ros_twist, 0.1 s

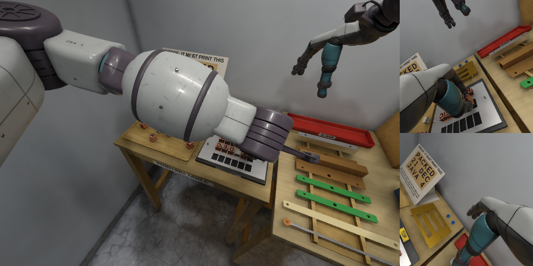R 685 -369 254, 0 0 -100, 100 0 0, 119, tips 21 -14 152, 30 130 154, 6 130 154. L 553 -198 74, 9 -5 -99, -93 36 -10, 5, tips 22 -40 153, 24 -75 155, 9 -56 78. Base. Head -3 46. Camera 245 -4 486, 70 -3 -72, -5 -100 0

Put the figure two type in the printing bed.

right_twist: {linear: {x: 0.000, y: 0.000, z: 0.000}, angular: {x: 0.00, y: 0.00, z: 0.00}}
right_gripper: {position: 0.119}
right_thumb: {thumb_x: 0.000, thumb_y: 0.000, thumb_z: 0.000}
right_index: {index_x: 0.000, index_y: 0.000, index_z: 0.000}
right_middle: {middle_x: 0.000, middle_y: 0.000, middle_z: 0.000}
left_twist: {linear: {x: 0.010, y: -0.005, z: -0.011}, angular: {x: 0.04, y: 0.00, z: 0.00}}
left_gripper: {position: 0.000}
left_thumb: {thumb_x: 0.000, thumb_y: 0.000, thumb_z: 0.000}
left_index: {index_x: 0.000, index_y: 0.000, index_z: 0.000}
left_middle: {middle_x: 0.000, middle_y: 0.000, middle_z: 0.000}
cmd_vel: {linear: {x: 0.000, y: 0.000}, angular: {z: 0.00}}
head: {pan: 0.00, tilt: 0.00}
